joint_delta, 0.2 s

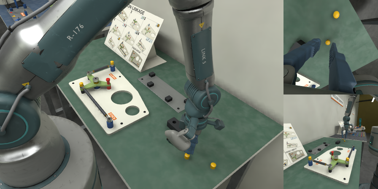R joints 19 44 120 0 16 -136, 460 -145 59, 0 0 -100, -89 -46 0, 30. Torso joints 355. Base. Camera 47 -415 684, 47 61 -64, 79 -62 -1

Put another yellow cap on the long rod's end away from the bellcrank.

R500517498500484500500 B500500500
